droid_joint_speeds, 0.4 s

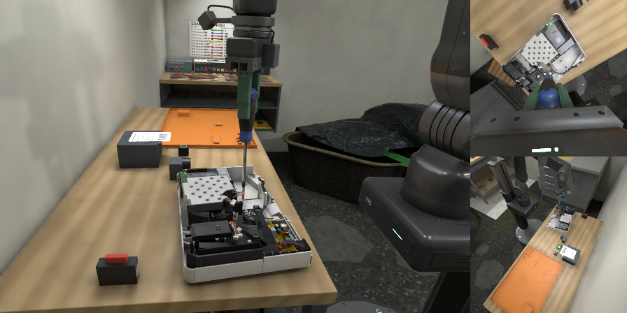R joints -11 23 86 0 71 36, 508 19 247, -1 0 -100, -43 -90 1, 32. Torso joints 490. Camera 566 523 379, -7 -91 -41, -100 6 5

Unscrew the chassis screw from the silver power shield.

[0.10, 0.08, -0.08, 0.00, 0.01, 1.91, 0.79, 0.000]
